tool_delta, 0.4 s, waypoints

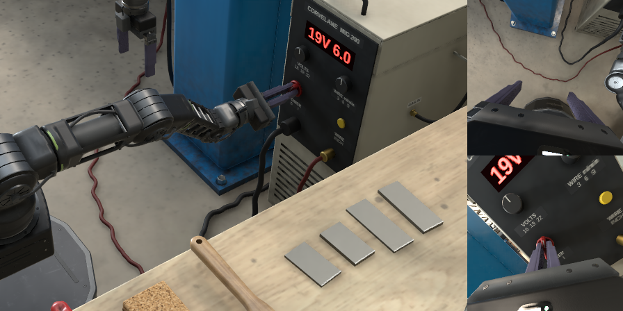R 220 1191 1605, 79 0 61, 54 45 -71, 10. L -171 1113 1598, 0 100 0, 61 0 -79, 110. Camera 1712, 4 66 75, 100 -6 0

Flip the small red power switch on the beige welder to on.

R499499501500500538514 L500500500500500500500
